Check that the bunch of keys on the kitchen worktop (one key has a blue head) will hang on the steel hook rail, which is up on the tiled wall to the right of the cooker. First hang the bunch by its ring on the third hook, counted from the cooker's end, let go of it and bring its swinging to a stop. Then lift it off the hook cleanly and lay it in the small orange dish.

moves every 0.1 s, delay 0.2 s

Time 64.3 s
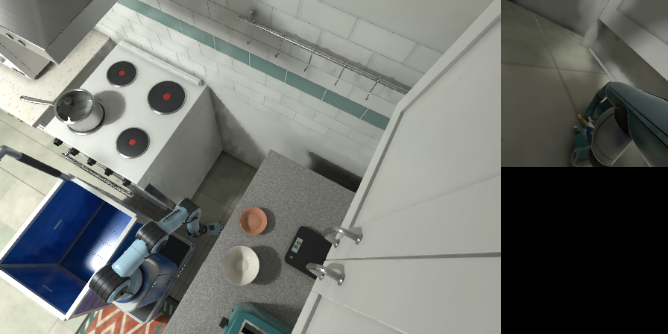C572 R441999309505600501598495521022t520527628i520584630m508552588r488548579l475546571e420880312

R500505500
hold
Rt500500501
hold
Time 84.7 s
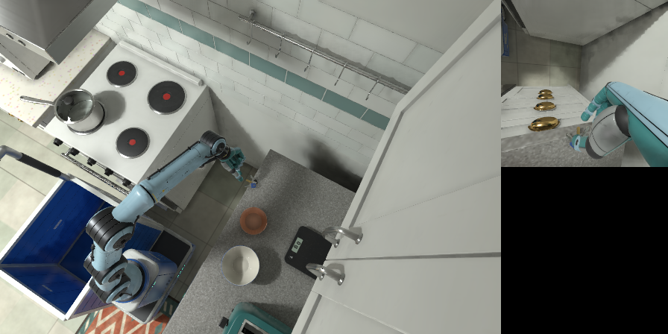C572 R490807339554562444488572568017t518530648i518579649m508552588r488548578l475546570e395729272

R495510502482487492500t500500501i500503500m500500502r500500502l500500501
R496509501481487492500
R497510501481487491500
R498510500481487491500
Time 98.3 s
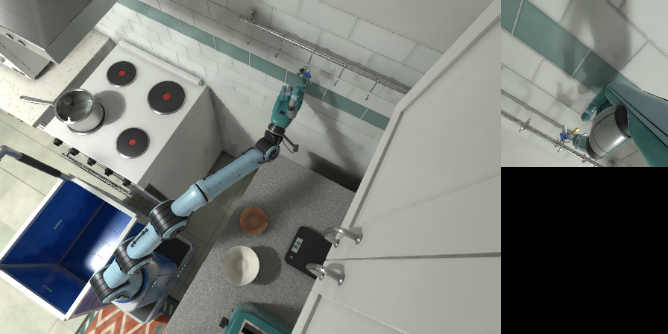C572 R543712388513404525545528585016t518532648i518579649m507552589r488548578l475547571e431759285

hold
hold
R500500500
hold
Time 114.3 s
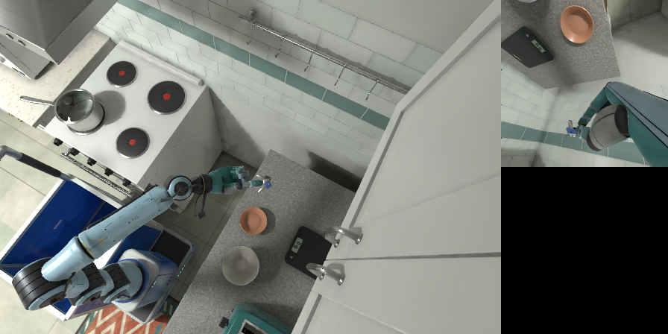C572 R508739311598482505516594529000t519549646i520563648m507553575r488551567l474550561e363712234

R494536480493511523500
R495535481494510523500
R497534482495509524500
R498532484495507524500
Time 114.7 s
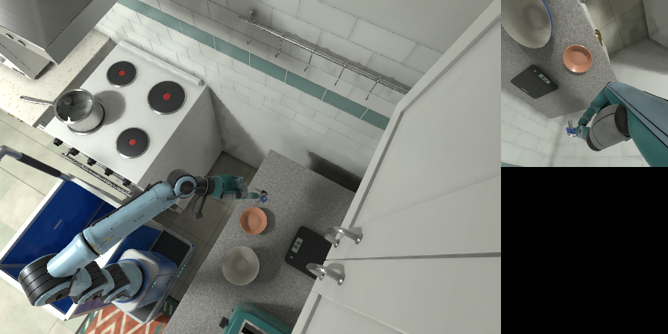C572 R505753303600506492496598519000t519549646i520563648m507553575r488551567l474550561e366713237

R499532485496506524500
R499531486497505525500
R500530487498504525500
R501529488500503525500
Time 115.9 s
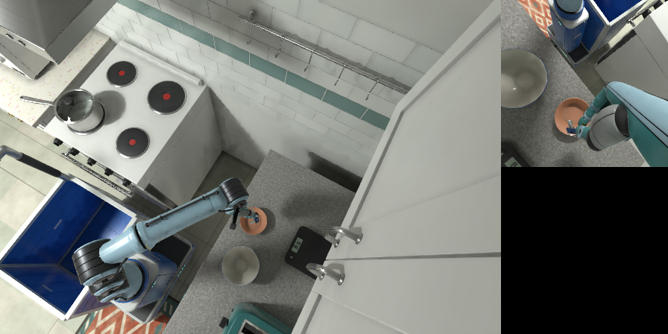C572 R503785292562577486425564517000t519549646i520563648m507553575r488551567l474550561e393720248

hold
hold
hold
hold
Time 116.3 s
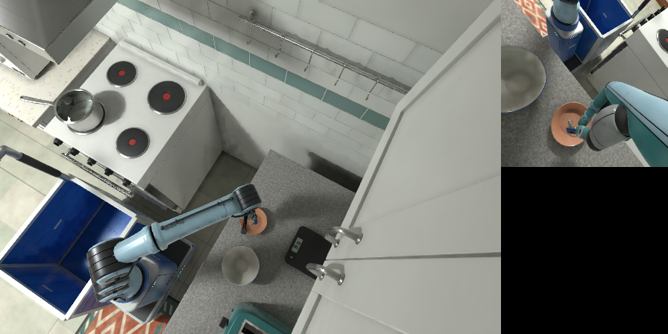C572 R503791291552585489417553518000t519549646i520563648m507553575r488551567l474550561e401724249

R501511499
R501521498
R501528498
R500526499
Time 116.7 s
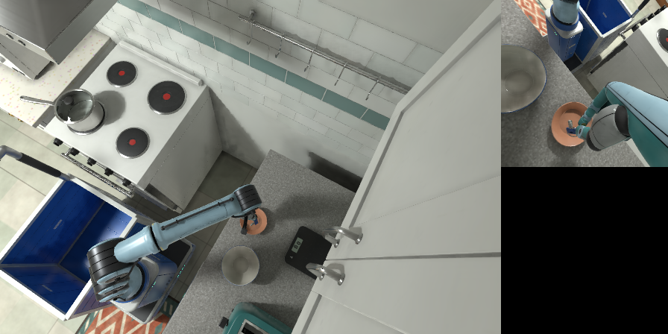C572 R503792291552585489417553518000t519549646i520563648m507553575r488551567l474550561e401724249

R500521499
R500517500
R500511500
R500507500t504516494i503484493
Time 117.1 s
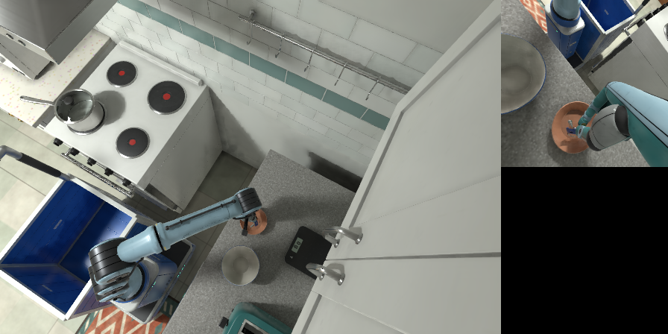C572 R503801290552585489417553518000t519549646i520563648m507553575r488551567l474550561e402724250

Rt503514495i502486494
Rt503512496i502488495
Rt503511497i501489496
Rt503510497i501491497
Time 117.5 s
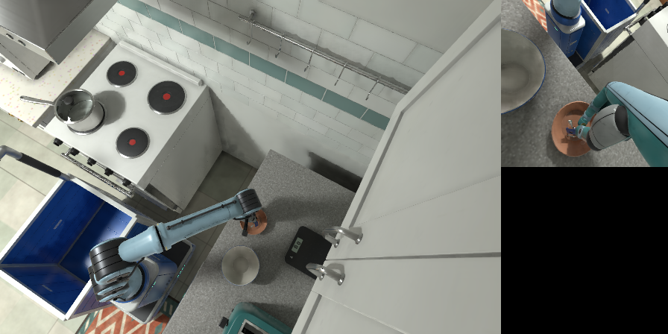C572 R503804290552585489417553518000t519548646i520563648m507553575r488551567l474550561e402724250

Rt503509497
Rt503506498i501493498
Rt502503499i500496498
Rt502501500i500498499
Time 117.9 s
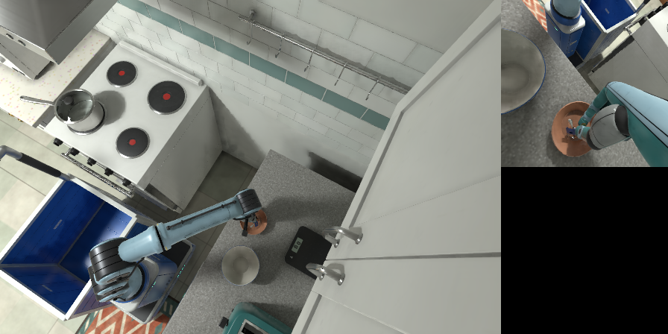C572 R503804290552585489417553518000t519548647i520563648m507553575r488551567l474550561e402724250

R500500500500500502500t501501500i500499500
R500501501501500505500t500501500i500500501
R500502501501500507500t499500499i500501500
R499504501502500508500t499499499
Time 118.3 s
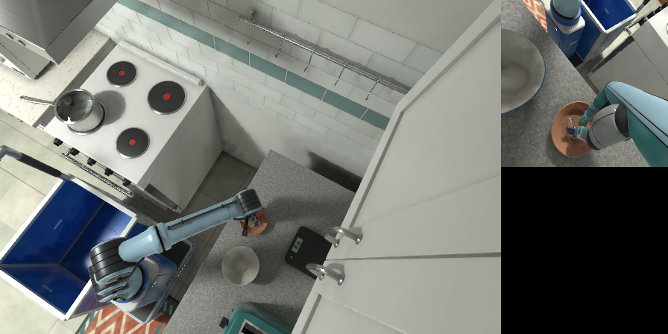C572 R503804290551585489417552518000t520547647i519564649m507553575r488551567l474550561e402724250

R498503500502500508500t500501499i500499499
R496500501501500506500t500501500
R495495501t500497500i499504500
R493488502t500491501i499510500m500498503r500498503l500499502
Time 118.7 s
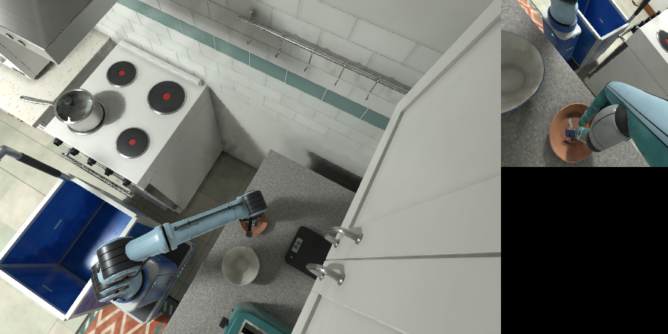C572 R502805291544590491413544519000t519546647i520565648m507553575r488551567l474550561e406726250

R491479502500500498500t499494501i499507500
R488469503499500496500t499494501i499506501m500499506r500498505l501497503
R484458503499500494500m500500505r500499505l501497504
R480449504498500492500t499494500i499505500m500499505r500499505l501499506
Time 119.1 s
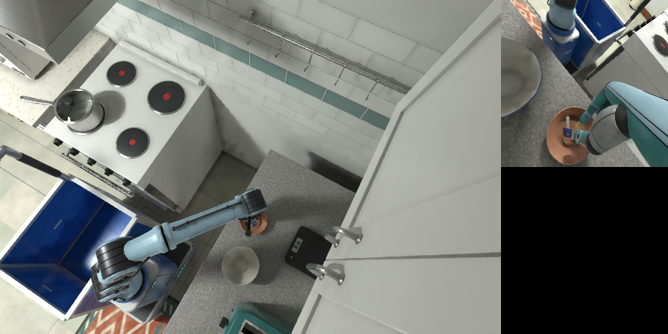C572 R500801291543590491412544519005t519539648i519573648m507551578r488549570l474548562e406726250

R476443505498500490500t500496500i500503500m500499504r500500505
R472441506497500488500t500494500i500505500m500499504r500500502l500501503
R468443507497500488500t500498500i500502500m500500503r500500503l500500502
R464447508497500490500t500495500i500504500l500500502
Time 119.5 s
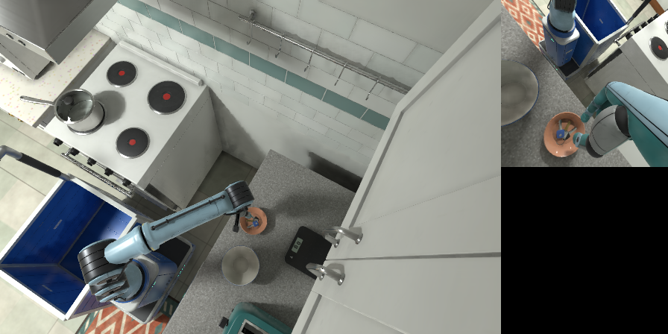C572 R494784293551585489417552518012t518534648i518577649m508550584r488548576l474547568e396721248

R464454509498500492500t500498500m500501502
R466462508499500494500t500494500i500506500r500500501l501500501
R474473506t500492500i500508500m500501502
R484485503t500490500i499510500
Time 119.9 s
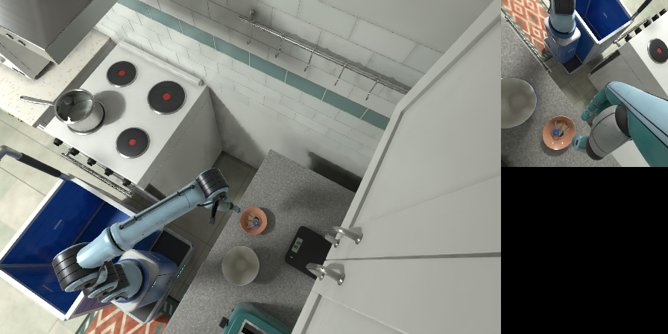C572 R483767295561578487424562516018t518530648i518581649m508551587r488548578l474547570e383717245

Rt500489500i499511500
Rt500491500i500509500
hold
Ri500502500
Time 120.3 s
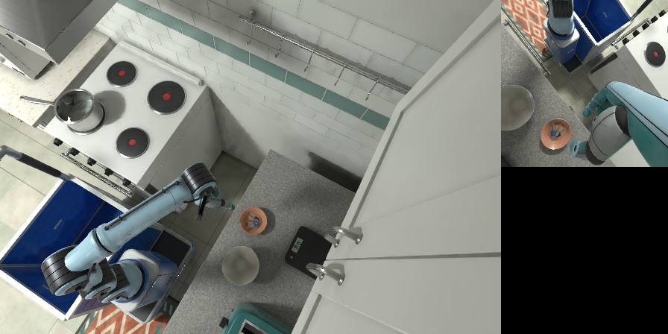C572 R478761296563577487425564516036t518519648i518593649m508551588r488548578l475547571e377715243

hold
hold
hold
hold
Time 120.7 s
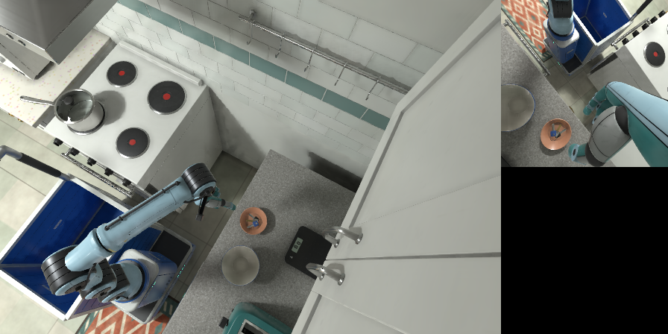C572 R478761296563577487425564516042t518515648i518597649m508551588r488548578l475547571e377715243

hold
hold
hold
hold
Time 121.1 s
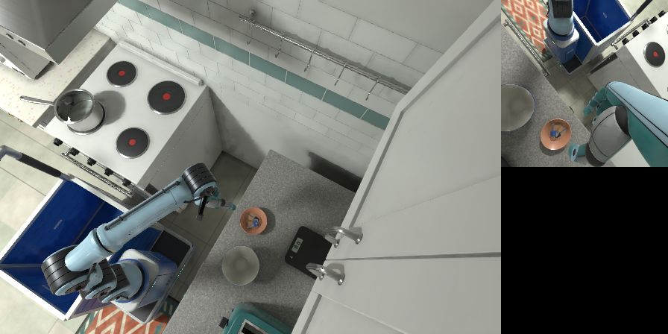C572 R478761296563577487425564516042t518515648i518597649m508551588r488548578l475547571e377715243

hold
hold
hold
hold
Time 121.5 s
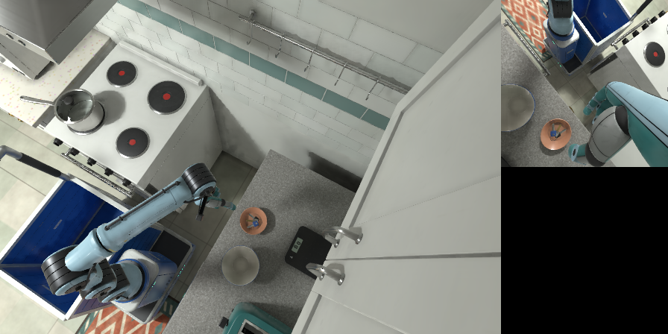C572 R478761296563577487425564516042t518515648i518597649m508551588r488548578l475547571e377715243

hold
hold
hold
hold
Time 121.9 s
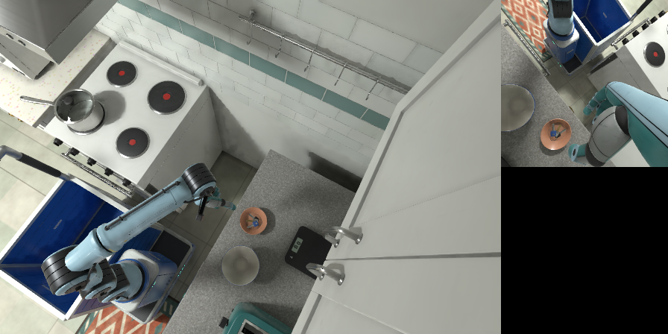C572 R478761296563577487425564516042t518515648i518597649m508551588r488548578l475547571e377715243

done
